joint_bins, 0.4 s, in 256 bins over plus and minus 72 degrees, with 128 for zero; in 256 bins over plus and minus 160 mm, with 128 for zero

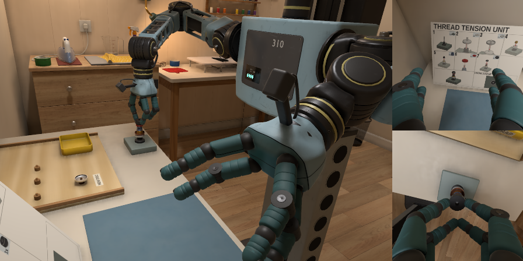R joints -24 105 13 134 -88 72 -57, 340 -298 103, 0 0 -100, 27 -96 0, 21, tips 19 -19 131, 19 18 131, -19 6 126, -19 -6 126. L joints 88 104 -88 143 -144 51 -24, 479 361 250, 88 9 -47, 11 -99 0, 112, tips 19 66 131, 19 -66 131, -19 -66 131, -19 66 131. Torso joints 628. Base. Camera 603 543 428, -44 -81 -38, -89 46 6

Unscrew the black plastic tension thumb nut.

129 125 127 126 126 130 82 14 127 126 128 128 131 130 128 131 130 128 125 130 128 128 128 128 128 128 128 255 128 128 128 128 128 128 128 128 128 128 128 128 128 128 128 128
